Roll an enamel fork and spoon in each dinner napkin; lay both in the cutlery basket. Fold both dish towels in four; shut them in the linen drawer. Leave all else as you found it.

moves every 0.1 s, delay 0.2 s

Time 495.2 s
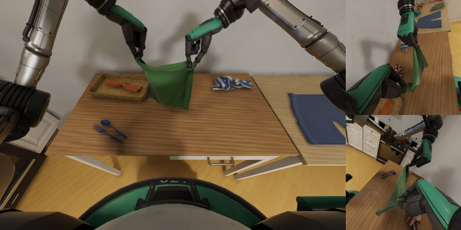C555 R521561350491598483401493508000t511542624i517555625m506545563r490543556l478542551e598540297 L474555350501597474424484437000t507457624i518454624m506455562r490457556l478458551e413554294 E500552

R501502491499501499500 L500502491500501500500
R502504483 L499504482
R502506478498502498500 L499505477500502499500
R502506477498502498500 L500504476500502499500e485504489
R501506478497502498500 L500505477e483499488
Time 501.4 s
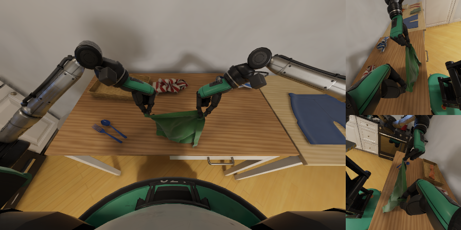C555 R533591317497595470403504524000t511542624i517556626m506545563r490543556l478542551e621546272 L481587314501595470414485451000t506456624i518453624m506455562r490457556l478458551e398570271 E500552

R506516521502500500500 L505516521502500500500
R506516521 L504516521502500500500
R506516520502501499500 L503516521502500500500
R505517519 L503516520502500501500
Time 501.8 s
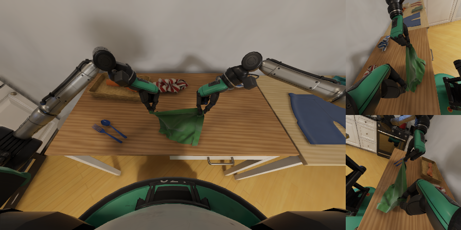C555 R535598325497596472403504524000t511542624i517555626m506545563r490543556l478542551e619549275 L483593323501596471414486450000t506456624i518453624m506455562r490457556l478458551e402573274 E500552

R504517519502500500500 L503516520503500501500
R504517518502500500500 L502517520
R504517518502500500500 L501518521502500500500
R503516517502500500500 L499519521502500500500
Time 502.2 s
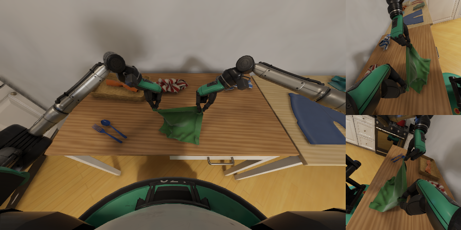C555 R536605333497596474403503524000t511542624i517555626m506545563r490543556l478542551e616552278 L484600331501596474414487450000t506456624i518453624m506455562r490457556l478458551e405575276 E500552

R502515516502500500500 L499519521502500500500
R501516516503500500500 L499519520502500500500
R501517517e491503508 L499519519503500500500
R502517517502501499500 L499519519
